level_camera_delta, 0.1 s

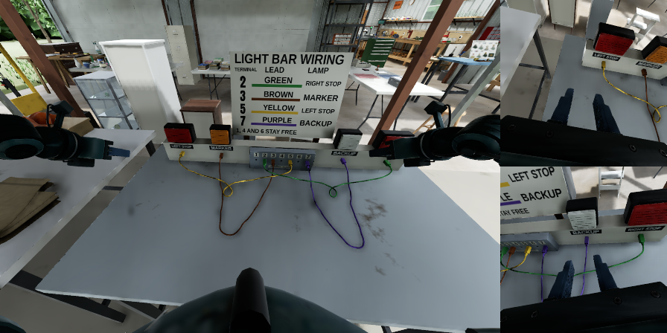R 386 290 410, -10 67 74, 99 0 14, 34. L -388 288 407, 10 67 73, 99 0 -14, 34. Base. Head 0 40. Camera 474, 0 64 77, 100 0 0

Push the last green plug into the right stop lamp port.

done
